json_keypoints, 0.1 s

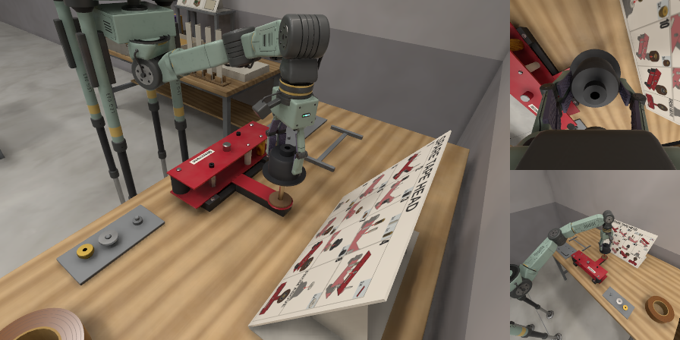R 857 -24 160, 0 0 -100, 96 -26 0, 74. Base. Camera 1178 -444 522, -56 56 -61, 68 73 5
{"arm": {"points": [856.7, -23.8, 280.2, 811.3, -11.5, 160.2, 901.9, -36.1, 160.1]}, "base": [0.0, 0.0, 0.000]}

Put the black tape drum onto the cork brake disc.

{"arm": {"points": [856.4, -23.3, 275.8, 817.8, -12.9, 155.8, 894.7, -33.9, 155.7]}}
